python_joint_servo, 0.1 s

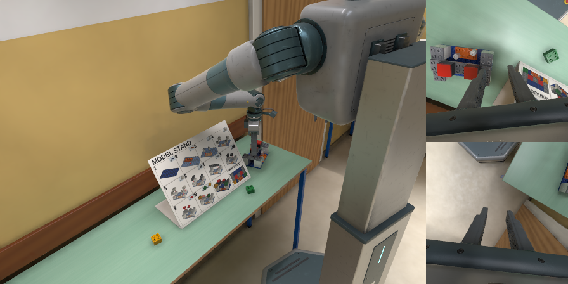R joints 45 64 -78 135 56 -83 127, 366 -305 206, 0 0 -100, 83 56 0, 39. L joints 63 20 -104 106 -123 77 -37, 450 30 119, 1 0 -100, -77 64 -1, 46. Torso joints 915. Base. Camera -449 701 853, 76 -39 -52, -49 -86 -8
right.servo_j([0.794, 1.115, -1.366, 2.360, 0.979, -1.455, 2.219])
right.gripper.move(0.039)
left.servo_j([1.096, 0.348, -1.814, 1.851, -2.140, 1.336, -0.641])
left.gripper.move(0.046)
torso.move(0.915)
base.move(0.000, 0.000, 0.000)

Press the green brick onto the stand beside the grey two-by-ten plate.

right.servo_j([0.793, 1.115, -1.367, 2.361, 0.976, -1.456, 2.221])
left.servo_j([1.022, 0.467, -1.825, 2.000, -2.244, 1.362, -0.423])
